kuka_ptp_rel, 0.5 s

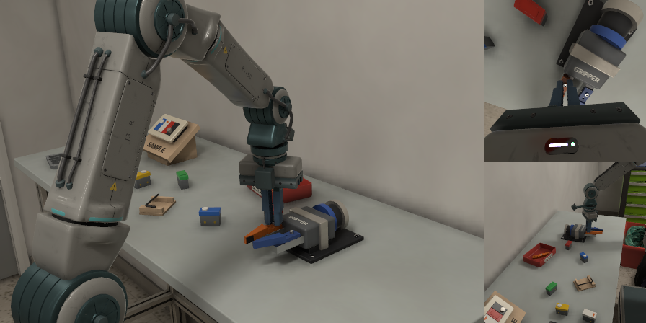R joints -6 22 7 107 -3 51 168, 525 96 73, 1 0 -100, 44 -90 0, 7. Torso joints 455. Camera -204 -649 550, 63 71 -33, 73 -68 -7

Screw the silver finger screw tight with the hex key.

PTP_REL {A1 3.60, A2 0.10, A3 4.58, A4 -0.16, A5 -2.37, A6 0.44, A7 -22.43}
GRIP(22.3)
